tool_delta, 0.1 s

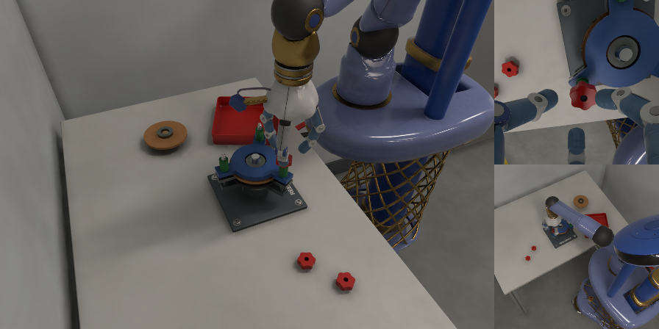R 67 475 542, 0 100 -1, 30 1 95, 42, tips 0 -29 147, 25 14 147, -25 14 146. Camera 647, -1 69 73, 100 1 0

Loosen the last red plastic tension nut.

R506506504499501508501t500500500i500500500m500501500
